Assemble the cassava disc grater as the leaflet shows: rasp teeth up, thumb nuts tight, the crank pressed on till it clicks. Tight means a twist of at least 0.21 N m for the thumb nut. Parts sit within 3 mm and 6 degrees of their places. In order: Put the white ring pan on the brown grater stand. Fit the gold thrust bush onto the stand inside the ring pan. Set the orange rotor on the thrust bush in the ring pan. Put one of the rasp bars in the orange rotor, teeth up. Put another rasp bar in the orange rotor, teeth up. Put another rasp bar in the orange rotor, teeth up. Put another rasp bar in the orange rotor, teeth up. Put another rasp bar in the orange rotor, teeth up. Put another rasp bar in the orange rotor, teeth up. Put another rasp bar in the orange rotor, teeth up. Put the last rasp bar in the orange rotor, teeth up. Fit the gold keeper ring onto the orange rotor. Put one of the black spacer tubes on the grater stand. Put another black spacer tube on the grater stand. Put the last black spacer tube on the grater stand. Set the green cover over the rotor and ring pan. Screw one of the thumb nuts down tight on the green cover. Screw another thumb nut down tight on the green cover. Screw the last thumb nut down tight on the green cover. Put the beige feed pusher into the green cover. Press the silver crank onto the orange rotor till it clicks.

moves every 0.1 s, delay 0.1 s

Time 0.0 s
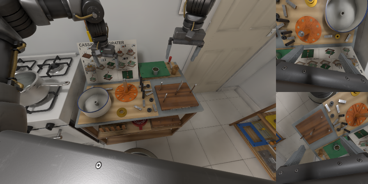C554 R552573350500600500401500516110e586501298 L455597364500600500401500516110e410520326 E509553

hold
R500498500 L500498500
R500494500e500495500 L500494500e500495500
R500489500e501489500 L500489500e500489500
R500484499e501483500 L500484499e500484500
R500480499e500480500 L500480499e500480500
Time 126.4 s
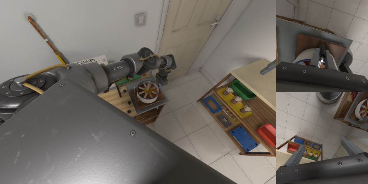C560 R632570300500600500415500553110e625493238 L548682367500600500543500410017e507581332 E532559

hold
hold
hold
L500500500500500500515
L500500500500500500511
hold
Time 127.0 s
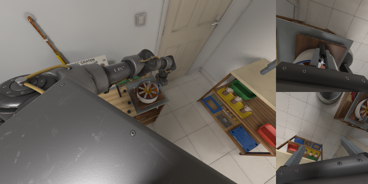C560 R632570300500600500415500553110e625493238 L548683367500600500543500410028e507581331 E532559

hold
L500493500
L500480500
L497467501500500500504
L490460502
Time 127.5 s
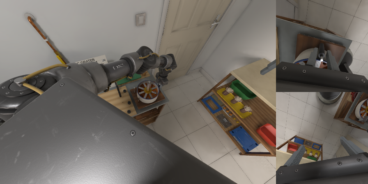C560 R632571300500600500415500553110e625493238 L548677367500600500543500410028e502574338 E532559

L478463505
L464476508
L451491509
L441500508
L436504503
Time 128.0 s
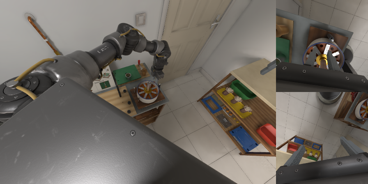C560 R632570300500600500415500553110e625493238 L530664371500600501543500410032e477563354 E532559

L436504495
L437504487
L440504480e441497505
L441505477e444496501
L442505477
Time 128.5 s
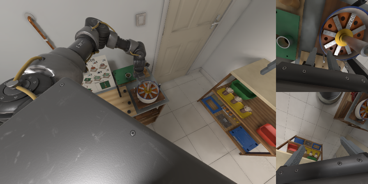C560 R632570300500600500415500553110e625493238 L496666365500600500543500410032e444561359 E532559

L441505477
L442505477
L447507479
L459510483
L473515489
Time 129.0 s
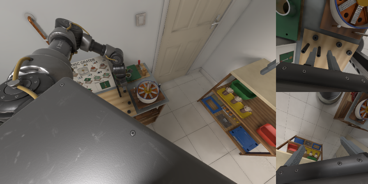C560 R632570300500600500415500553110e625493238 L467670353500600500543500410032e417562353 E532559

L486521495
L495519498
L499509500
hold
hold
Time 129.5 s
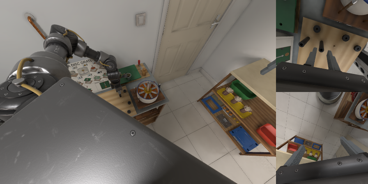C560 R632571300500600500415500553110e625493237 L461677351500600500543500410032e415566352 E532559

hold
L500507500e505503501
L500515501e507507501
L500517500e507510500
L499516500
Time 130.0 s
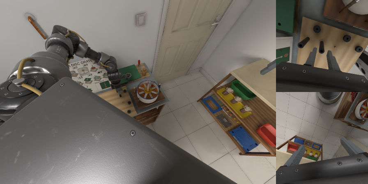C560 R632570300500600500415500553110e625493238 L461681351500600500543500410032e417568352 E532559

L500513500
L499510499500500500477
L500505499
hold
hold
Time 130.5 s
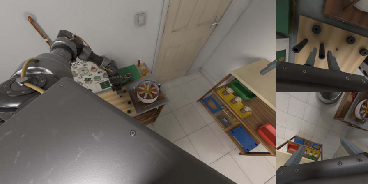C560 R632570300500600500415500553110e625493238 L461687351500600500543500410024e419571352 E532559

L500500500
hold
L500498500
L500487500
L501474500
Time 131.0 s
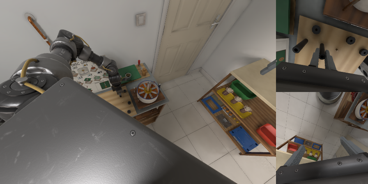C560 R632571300500600500415500553110e625493238 L461685351500600500543500410017e418570352 E532559

L505461501
L511453502500501500500
L522455504500506501500e511473509
L535459506500513501500e527474513
L545465508500516501500
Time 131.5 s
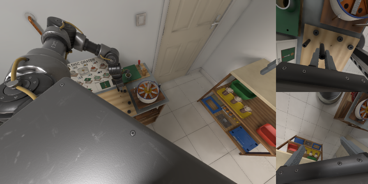C560 R632570300500600500415500553110e625493238 L470662353500600501534500406017e421557355 E532559

L550469509499516500500
L545474509500514500500
L535481506500512500500
L521493503500507500500
L510503502500504500500
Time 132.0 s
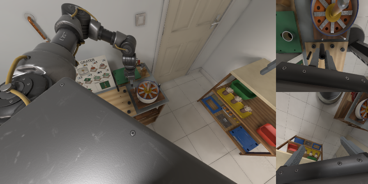C560 R632571300500600500415500553110e624493238 L490650357500600500512500401017e438550359 E532559

L503505501
hold
L500500500
hold
hold
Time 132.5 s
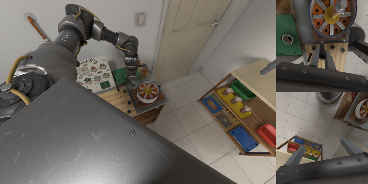C560 R632571300500600500415500553110e625493238 L492652357500600500510500401017e439551359 E532559

L502505501
L504510502
L504512501
L502511500
L501508500
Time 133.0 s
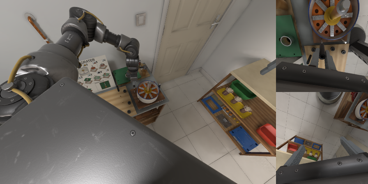C560 R632571300500600500415500553110e625493237 L493656357500600500510500401017e442554359 E532559

L500506500
L500506499
L500506499
hold
hold
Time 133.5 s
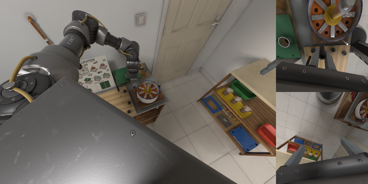C560 R632571300500600500415500553110e625493238 L493659357500600500510500401017e442556359 E532559

hold
hold
L500509500
L500520500
L499528500
L500530500
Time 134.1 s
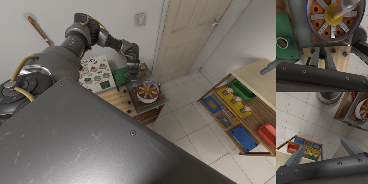C560 R632570300500600500415500553110e625493238 L493665357500600500510500401017e444561359 E532559

L500530500
L500528499e508516497
L500522500
L500515500
L500510500
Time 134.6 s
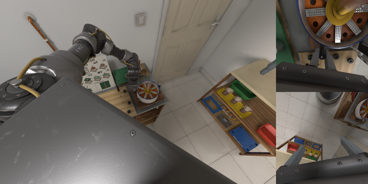C560 R632571300500600500415500553110e625493238 L493680357500600500510500401017e447569357 E532559

L500508500
L500505500
hold
hold
L500500500500500500515
L500500500500500500511
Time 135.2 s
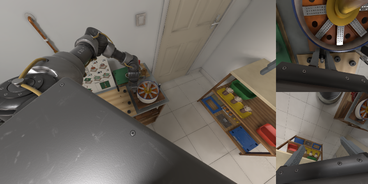C560 R632571300500600500415500553110e625493238 L493683357500600500510500401017e448571357 E532559

hold
hold
L500498500
L500487500
L500475500
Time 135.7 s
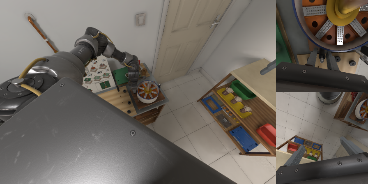C560 R632571300500600500415500553110e625493238 L493680357500600500510500401028e447570357 E532559

L499469500
L496470500500499500504
L485481503500494500500
L474494506500489500500
L459504509499484500500
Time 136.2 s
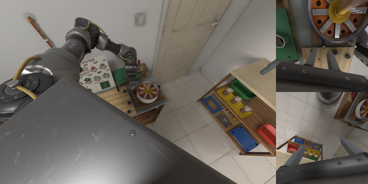C560 R632571300500600500415500553110e625493238 L487669359500600500519500402032e438562358 E532559

L448509512499480500500
L444510513500478500500
L445509512501479500500e459498489
L456506509500483500500e468497490
L469505507500487500500
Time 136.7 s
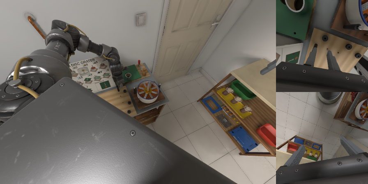C560 R632570300500600500415500553110e625493238 L460673365501600500553500415032e416562353 E532559

L482509504500493501500
L492511502
L499508501
hold
hold
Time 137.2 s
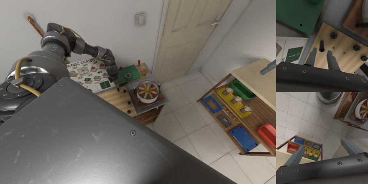C560 R632571300500600500415500553110e625493237 L455677366500600500558500419032e413564351 E532559

hold
hold
L500507500
L500515500
L500517500
L500516500
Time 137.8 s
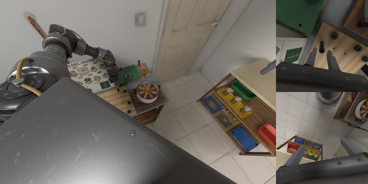C560 R632570300500600500415500553110e625493238 L455681366500600500558500419032e415567352 E532559

L500513500
L500510500500499499477
L500505499
L501501499501500500500
hold
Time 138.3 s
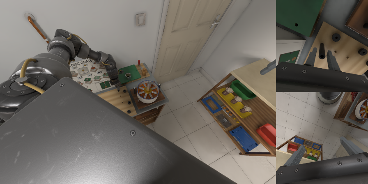C560 R632570300500600500415500553110e625493238 L455686366500600500559500419032e416570351 E532559

L500500500
hold
hold
hold
L500498500
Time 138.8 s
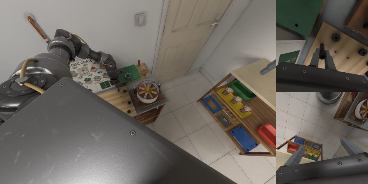C560 R632571300500600500415500553110e625493238 L455686366500600500559500419017e416570351 E532559

L500487500
L501475500
L504463497
L508457493499500500500
L517460487
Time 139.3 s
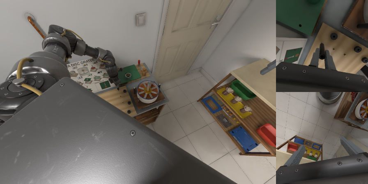C560 R632571300500600500415500553110e625493238 L456674365500600501559500419017e412562351 E532559

L528467480e512485507
L538475473e525489511
L545480469e536493513
L547482467
L547482466
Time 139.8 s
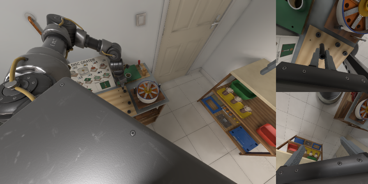C560 R632570300500600500415500553110e625493238 L474659352500600500559500419017e425556357 E532559

L547482466
L545483469
L539486473
L531490478e540494501
L520498485
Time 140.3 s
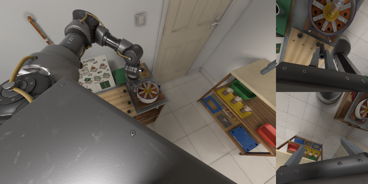C560 R632570300500600500415500553110e625493238 L497650336500600500559500419017e450554360 E532559

L510506492
L502507497
hold
hold
hold
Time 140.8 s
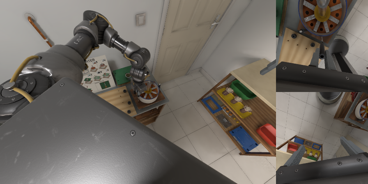C560 R632571300500600500415500553110e625493238 L501652333500600500559500419017e454556359 E532559

hold
L503505502
L504510504
L503512503
L501511502
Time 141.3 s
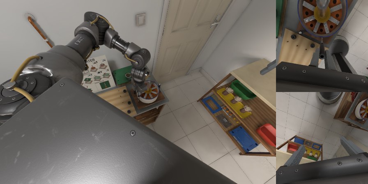C560 R632571300500600500415500553110e625493238 L502655334500600500559500419017e455558359 E532559

L501508501
L500506499
L500506499
L500505499
L500503500
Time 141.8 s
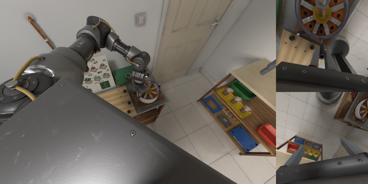C560 R632571300500600500415500553110e625493238 L503659334500600500559500419017e455561359 E532559

hold
hold
hold
L500509499
L500520500
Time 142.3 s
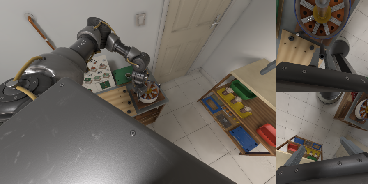C560 R632571300500600500415500553110e625493238 L503661334500600500559500419017e455563358 E532559

L500527500
L500529500
L500529500
L500528499
L500522499
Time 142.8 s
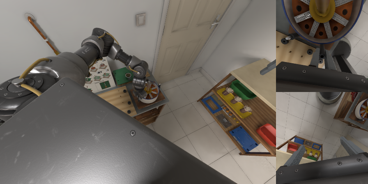C560 R632571300500600500415500553110e625493238 L503676334500600500559500419017e456574356 E532559

L500515500
L500511500
L500509500
L500505500
hold
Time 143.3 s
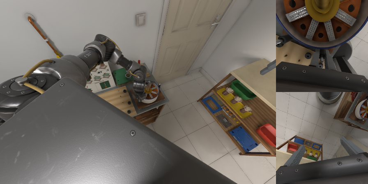C560 R632571300500600500415500553110e625493238 L503682334500600500559500419016e457578354 E532559

hold
L500500500500500500515
L500500500500500500512
hold
hold
L500494499e502494502
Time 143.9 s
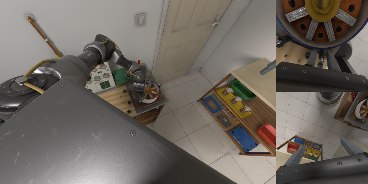C560 R632571300500600500415500553110e625493238 L503682334500600500559500419028e457578354 E532559

L500483499e501486505
L500471502
L498463506
L495465514500501500494
L490476525500503500500
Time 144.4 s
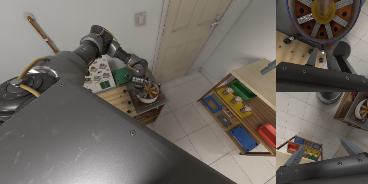C560 R632570300500600500415500553110e625493238 L502667337500600500558500419025e454566358 E532559

L485489537500504500500
L482501547500505500500
L480508552500506500500
L478510554500506501500
L479509552500506500500e492496500
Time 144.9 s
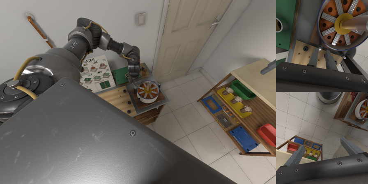C560 R632570300500600500415500553110e625493237 L492667362500600500550500413022e443562358 E532559

L479508552500506500500
L480508551501505500500
L480509550501505500500
L483511544501505500500
L488514534501504500500
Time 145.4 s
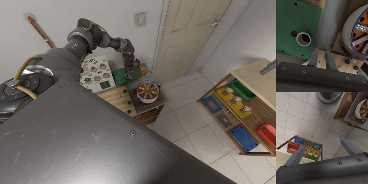C560 R632571300500600500415500553110e625493238 L481673389500600500541500409022e445564358 E532559

L493518521
L497521510501501500500
L499517503
L499508500
L499502500
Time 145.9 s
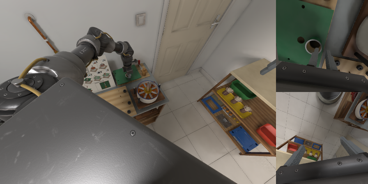C560 R632571300500600500415500553110e625493238 L479681395500600500539500408022e450571357 E532559

hold
hold
L501507501
L501515503
L500521502
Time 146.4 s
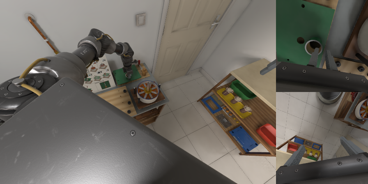C560 R632571300500600500415500553110e625493238 L479684396500600500539500408022e453574356 E532559

L500523501
L500520500
L500513500500500500478
L500506500
L500502500
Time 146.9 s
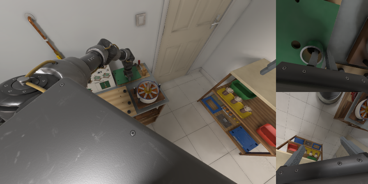C560 R632571300500600500415500553110e625493238 L479693396500600500539500408017e458583352 E532559

hold
hold
hold
L500498500
L500487500
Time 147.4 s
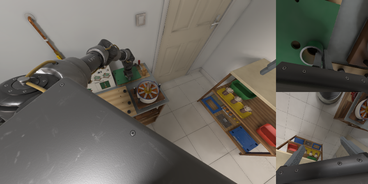C560 R632571300500600500415500553110e625493238 L479693396500600500539500408006e458582352 E532559

L501472500
L502454500
L505442495
L512439486
L520444477
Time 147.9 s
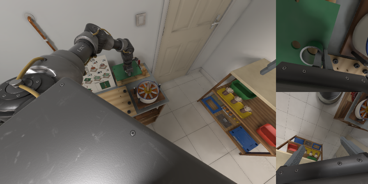C560 R632571300500600500415500553110e625493237 L482669393500600500539500408006e446563358 E532559

L528454468
L534462461e504473503
L537468456e513480503
L538471455e517484501
L539473454
